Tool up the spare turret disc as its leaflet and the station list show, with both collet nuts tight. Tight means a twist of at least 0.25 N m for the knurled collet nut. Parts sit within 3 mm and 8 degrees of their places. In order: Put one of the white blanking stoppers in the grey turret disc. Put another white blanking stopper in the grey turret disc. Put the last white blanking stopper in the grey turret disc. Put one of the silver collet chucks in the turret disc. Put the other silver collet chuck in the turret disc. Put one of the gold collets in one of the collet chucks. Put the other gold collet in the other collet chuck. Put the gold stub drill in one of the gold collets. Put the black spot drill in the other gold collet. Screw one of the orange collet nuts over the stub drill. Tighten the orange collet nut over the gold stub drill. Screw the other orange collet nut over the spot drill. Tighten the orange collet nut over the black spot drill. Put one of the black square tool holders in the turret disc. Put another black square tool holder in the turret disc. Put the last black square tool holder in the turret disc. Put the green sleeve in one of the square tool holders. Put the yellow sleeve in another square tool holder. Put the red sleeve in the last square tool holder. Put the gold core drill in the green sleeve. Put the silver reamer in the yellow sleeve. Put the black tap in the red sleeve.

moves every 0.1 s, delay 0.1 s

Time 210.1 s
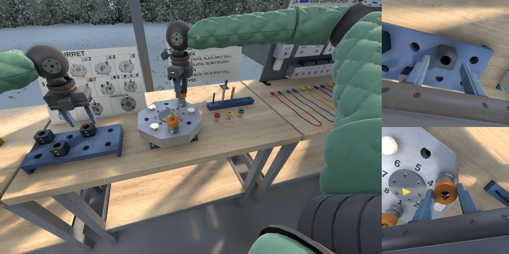C541 R492581399501600500546500589042e615514373 L405590360501600500596499527058e324538263

R499504499
R500502499
R500498499
hold
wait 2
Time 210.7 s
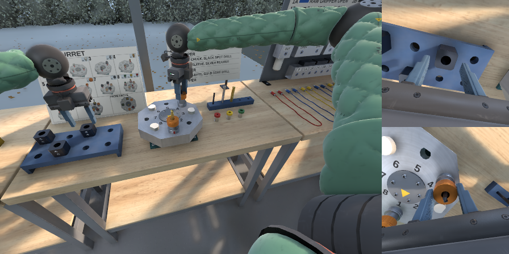C541 R492582399500600500546500589042e615515374 L405590361501600500596499527058e324538263

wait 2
R500498499500522500500
R500498499500544500500e493496502
R500498499500554500500
R500498499500555500500e492492501
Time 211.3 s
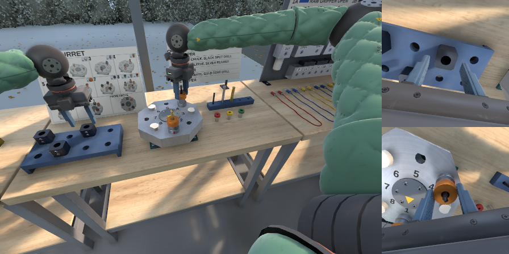C541 R492582399500600500570500572042e615514374 L405590361501600500596499527058e324538263

R500498499501555500500
R500498499501555500500e493490500
R500498499500556500500
R501498499500556500500e492490500
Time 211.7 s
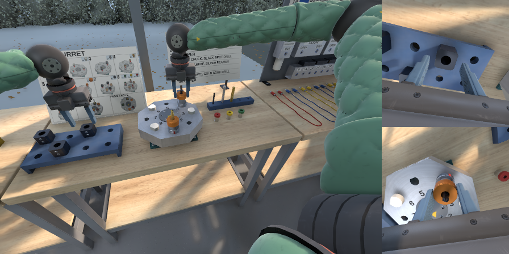C541 R492582399500600500600500502042e615510373 L405590361501600500596499527058e324538263

R501498499500555500500
R501498499501555499500e492490500
R501498499501556499500
R501498499500556499500e491489500
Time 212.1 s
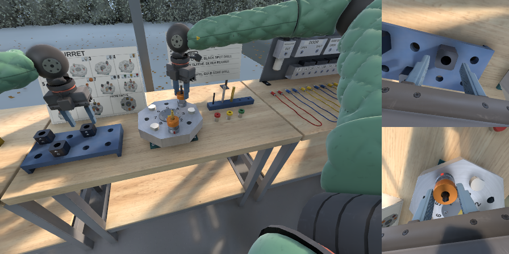C541 R492582399500600500572500431042e614506371 L405590361501600500596499527058e324538263

R501498499500555500500
R501498499500555500500e490488500
R501498499500556500500
R501498499500556499500e489487499
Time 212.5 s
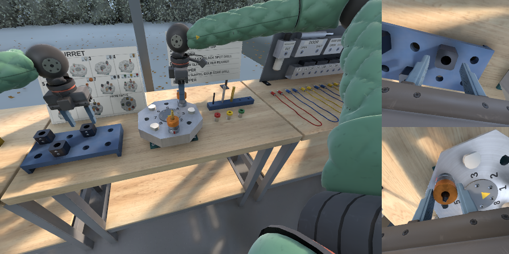C541 R492583399500600500503500400042e613501370 L405590361501600500596499527058e324538263

R501498499500556499500
R501498499501556499500e488486499
R501498498501556499500
R501498498501556499500e487484498
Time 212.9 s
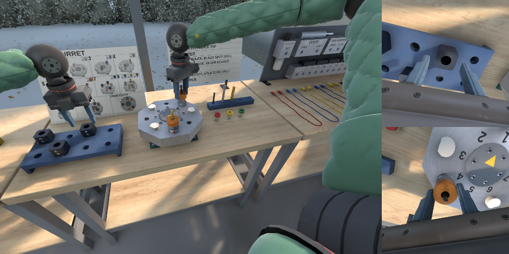C541 R492582399500600500431500428042e611496368 L405589361501600500596499527058e324538263

R501498499500556500500
R501498498500555499500e485483497
R501498498500555499500
R500498498500556499500e483481497
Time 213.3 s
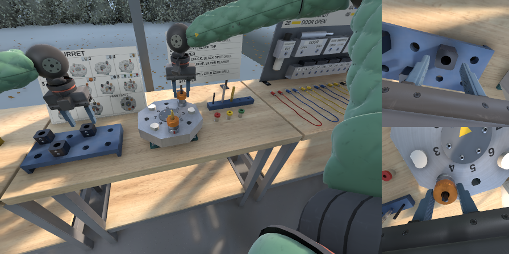C541 R492582399500600500400500498042e609489366 L405589360501600500596499527058e324538263

R500498498500556499500
R500498498500556499500e481480496
R501498498500554499500
R500498498500553499500
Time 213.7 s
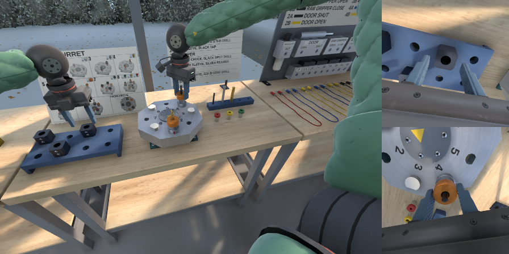C541 R492583399500600500428500569042e605481363 L405590361501600500596499527058e324538263

R500498499500539500500e488495501
R500499499500522500510e496509508
R500499499500510500500e501516511
R500499499500500500500e503520513
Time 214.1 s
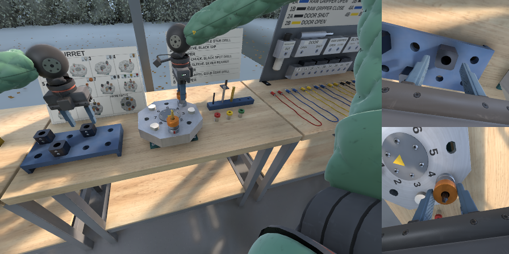C541 R492583399500600500475500597042e603477361 L405589361501600500596499527058e324538263

R500499498500480500500e506527515
R501498499500460500500
R501499499500449500500
R500499499500446500500e502520511
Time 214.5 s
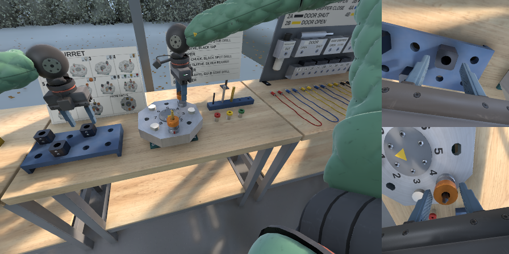C541 R492583399501600500452500588052e607486365 L405590361501600500596499527058e324538263

R500499498500446500500
R500498499500444500500
R500499499500445500500e499517509
R500499499500444500500
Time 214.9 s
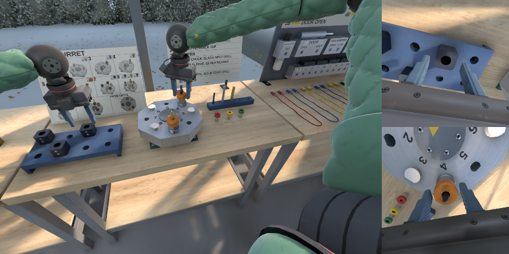C541 R492583399500600500405500530052e610494368 L405589361501600500596499527058e324538263

R500499499500445500500e498514508
R500498499500445500500
R500498498500445500500
R500499498500444500500e498515508
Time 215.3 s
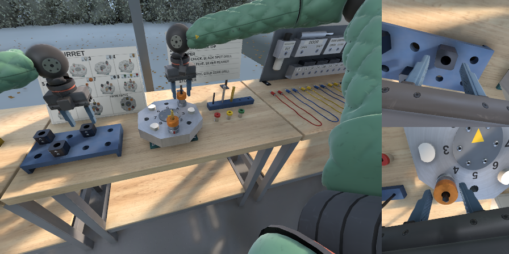C541 R492583399501600500411501454052e612499369 L405589361501600500596499527058e324538263

R500499499500444500500
R500498499500445500500e497513507
R500498499499445500500
R500498499499444500500e496513507
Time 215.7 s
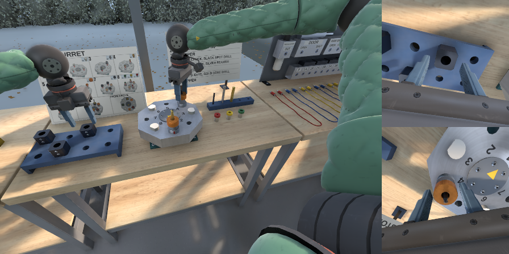C541 R492583399500600500470500405052e613505371 L405590361501600500596499527058e324538263

R500499499500445500500
R500499499500445500500e496510506
R500499498500445500500
R499498499500445500500e496511506
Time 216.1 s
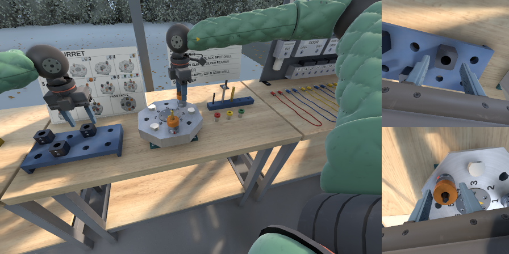C541 R492583399501600500547500412052e614509372 L405590361501600500596499527058e324538263

R500499499500445500500e496510505
R500498499500445500500
R500498498500445500500e495511506
R500499499499444500500
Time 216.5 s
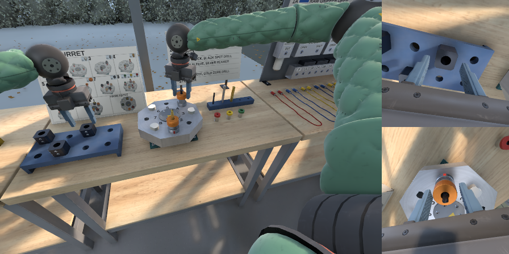C541 R492582399500600500595500470052e615512373 L405589361501600500596499527058e324538263

R500498499499445500500e495508505
R500500499500448500500
R499498499501460500500
R500498498500476500460
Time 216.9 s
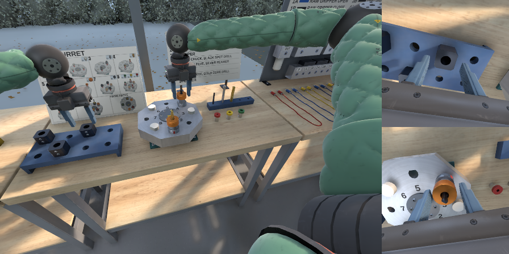C541 R492583399500600500589500546052e615516374 L405589360501600500596499527058e324538263

R500498498500489500460
R500499499500496500460
R500499499500499500460
R500499499500500500490
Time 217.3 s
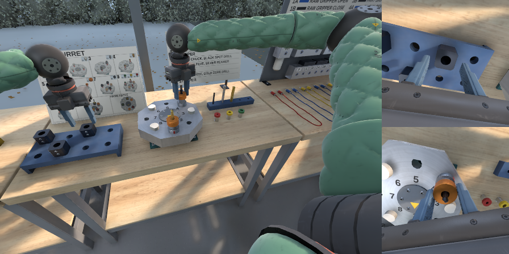C541 R492583399500600500576500564042e616518374 L405589361501600500596499527058e324538263

R500499499500500500490
R500499499500500500490
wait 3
R500499499500522500500e493495502
R500499499500544500500
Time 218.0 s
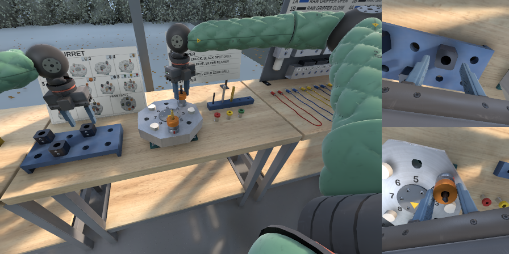C541 R492583399500600500577500563042e616518375 L405589361501600500596499527058e324538263

R500499499501555500500e493492501
R500499500501556500500
R500499500500556500500e493492501
R500499500500555500500
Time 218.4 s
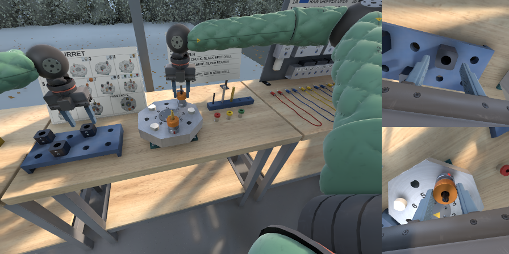C541 R492583399500600500600500493042e615514374 L405590361501600500596499527058e324538263

R501499499500556499500e492491501
R501499499501555499500
R501499499501556499500e493490500
R501499499500556499500
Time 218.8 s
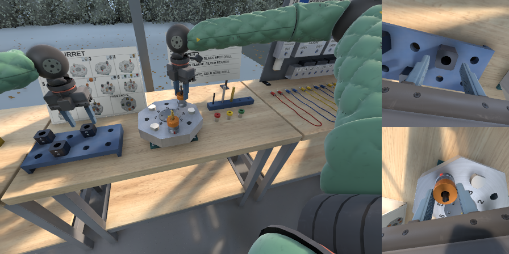C541 R492583399500600500565500424042e615511373 L405590361501600500596499527058e324538263

R501499499500555500500e492491500
R501499499500556500500
R501499499500555500500e492490500
R501499499500555499500
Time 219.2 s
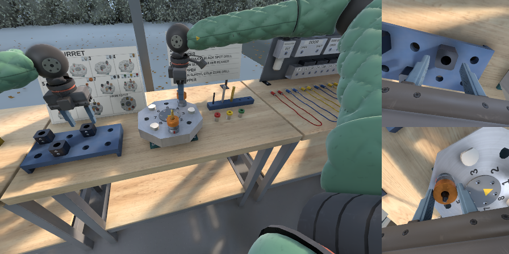C541 R492583399500600500492500400042e614506372 L405589361501600500596499527058e324538263

R501499499500555499500e491489500
R501499498500556499500
R501499498501556499500e490488500
R501499498500555499500
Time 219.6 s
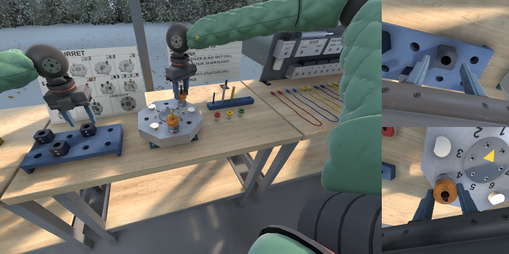C541 R492583399500600500424500435042e613502370 L405589361501600500596499527058e324538263

R501499498500556499500e490486499
R501499498500556499500
R501499498500556499500e487486499
R501499498500556499500
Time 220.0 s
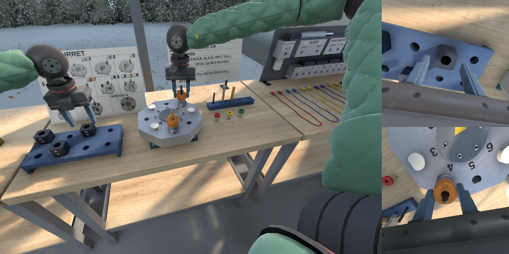C541 R492583399500600500400500507042e611496368 L405590360501600500596499527058e324538263

R500499498500556499500e486484498
R500499498500555499500
R500499498500554499500
R500499498500552499500
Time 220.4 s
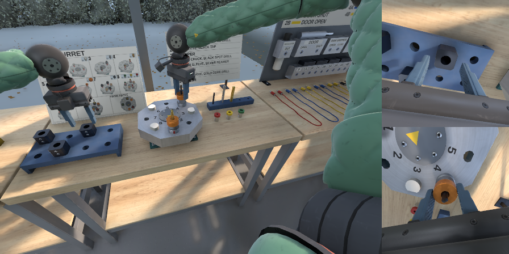C541 R492583399500600500434500576042e609490366 L405589361501600500596499527058e324538263

R500499498500539499500e491496503
R500499498500523500510e496509507
R500499498500510500500e500516510
R500499499500501500500e501521511
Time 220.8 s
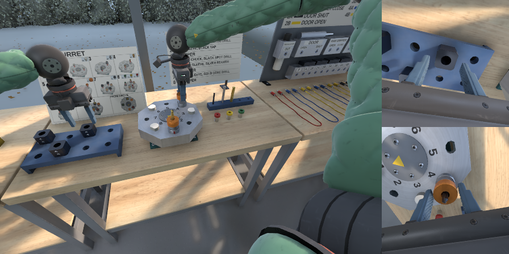C541 R492583399500600500477500597052e608488365 L405590361501600500596499527058e324538263

R500498499500482500500e502524512
R500499499500463500500
R500498499500451500500
R500498499500447500500e499515508
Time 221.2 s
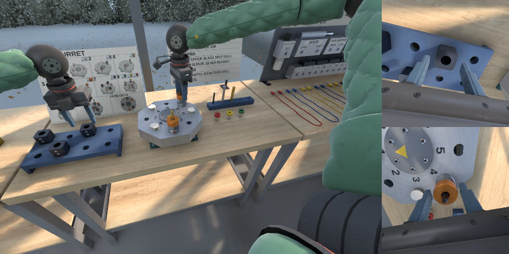C541 R492583399501600500447500585052e611496368 L405589361501600500596499527058e324538263

R500498499500445500500
R500499499500446500500
R500499499500445500500e498513507
R500499498500444500500
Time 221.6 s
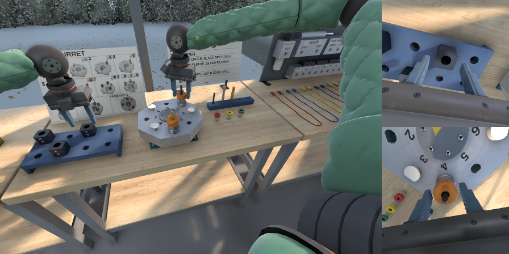C541 R492583399500600500403500524052e613502370 L405589361501600500596499527058e324538263

R500498498500445500500
R500499499500444500500e497514507
R500499499500444500500
R500499499500445500500e496511506
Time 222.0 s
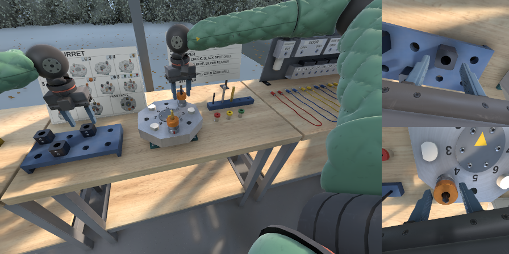C541 R492583399500600500415501448052e614506372 L405589361501600500596499527058e324538263

R500499499500445500500
R500498499500445500500e496510506
R500498498499445500500
R500498499500445500500e495511506
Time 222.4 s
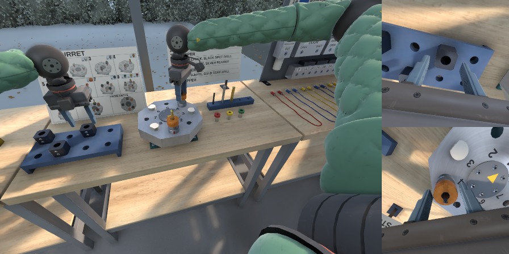C541 R492583399500600500476500403052e615511373 L405590361501600500596499527058e324538263

R500499499500444500500
R500499499500444500500e495509505
R500498499500444500500
R500498499500445500500e495509505
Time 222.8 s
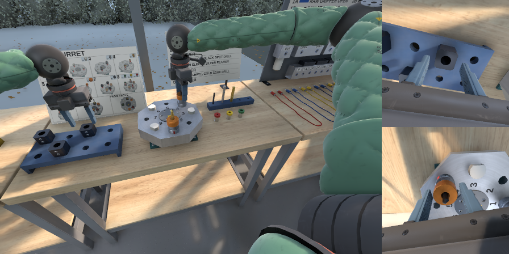C541 R492583399500600500553500415052e615514374 L405589360501600500596499527058e324538263

R500499498500445500500
R499498499500445500500e495508505
R500499499500445500500
R500498499500446500500e495508505
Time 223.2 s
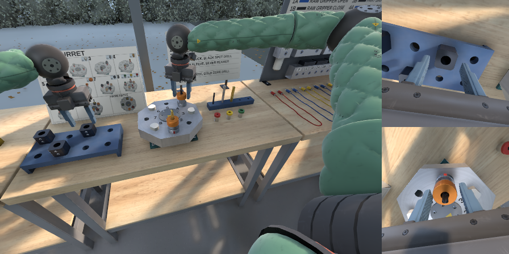C541 R492583399500600500597500476052e616517374 L405589361501600500596499527058e324538263

R500499498500444500500
R500498498500445500500e493508505
R500499499500457499500
R500498499500473499460
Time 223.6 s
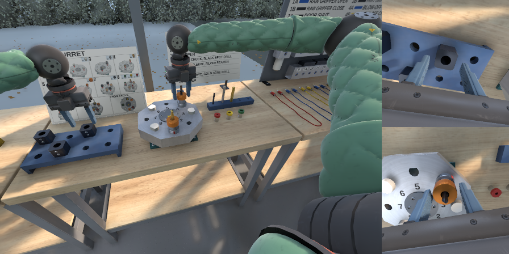C541 R492583399500600500586500551052e616521375 L405590360501600500596499527058e324538263

R499499499500488500460
R500499499500495500460
R500499499500498500490
R500499499500500500490
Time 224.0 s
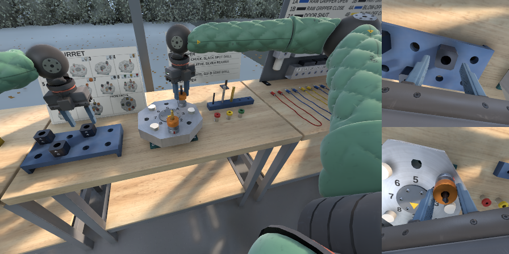C541 R492583399501600500576499565041e616522376 L405589361501600500596499527058e324538263

R500499499500500500490
hold
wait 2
R500499499500522500500e495497502
R500499499500544500500
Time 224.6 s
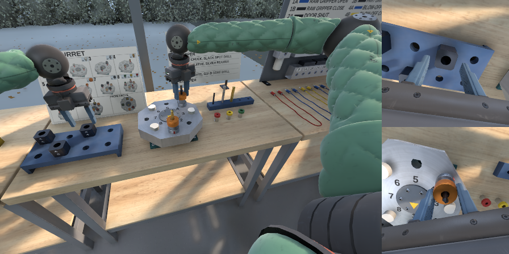C541 R492583399501600500577499564041e616522376 L405590361501600500596499527058e324538263

R500499499500555500500e494494501
R500499499501556500500
R500499499501556500500e494493501
R500499499501556500500
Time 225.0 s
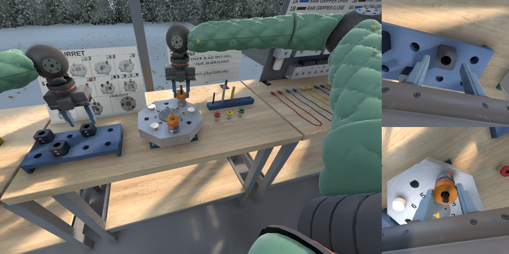C541 R492583399501600500600499493041e616519375 L405589361501600500596499527058e324538263

R501499499500555500500e494493501
R501499499500556500500
R501499499500556500500e494494501
R501499499500555499500
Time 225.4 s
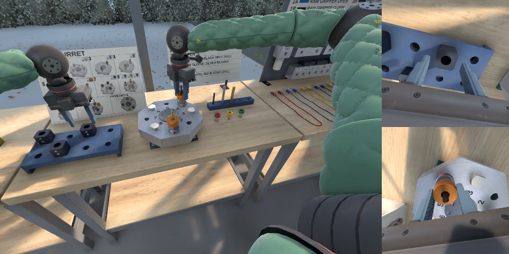C541 R492583399500600500566500425040e616516374 L405590361501600500596499527058e324538263

R501499499500555499500e493492501
R501499499501554499500
R501499499501556499500e493491501
R501499499500556500500
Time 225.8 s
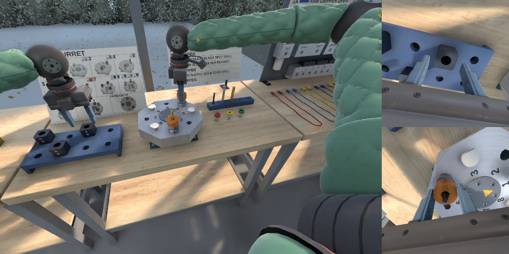C541 R492583399500600500493500400040e615512373 L405589361501600500596499527058e324538263

R501499499500555500500e493491500
R501499499500555500500
R501499498500555499500
R501499498500555499500e491490501
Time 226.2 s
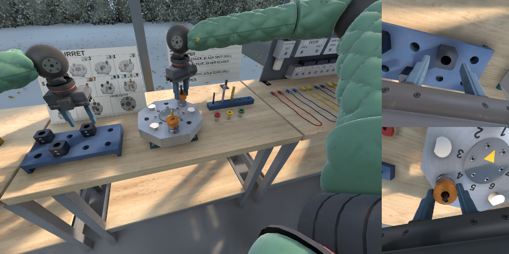C541 R492583399500600500425500434040e614508372 L405589361501600500596499527058e324538263

R501499498500555499500
R501499498501555499500e490488500
R501499498501556499500
R500499498500556499500e489488500
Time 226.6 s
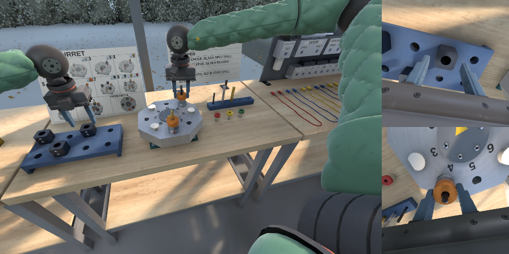C541 R492583399500600500400500506040e613504371 L405590360501600500596499527058e324538263

R500499498500555499500
R500499498500556499500
R500499498500556500500e489488500
R500498498500553500500
